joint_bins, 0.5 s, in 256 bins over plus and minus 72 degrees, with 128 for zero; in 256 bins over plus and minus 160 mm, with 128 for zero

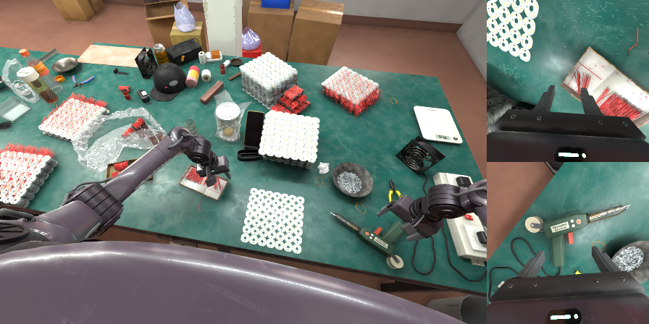R joints 10 45 -7 75 -82 -44 116, 420 -425 857, 0 0 -100, 61 80 0, 93. L joints 26 27 -35 64 -60 -36 100, 503 183 795, 10 -24 -97, -29 92 -26, 50. Torso joints 870. Base. Head 12 58. Camera 123 13 1566, 52 11 -85, 21 -98 0

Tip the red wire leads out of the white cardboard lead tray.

128 128 128 128 128 128 128 216 118 128 137 133 138 137 136 116 128 128 128 128 128 128
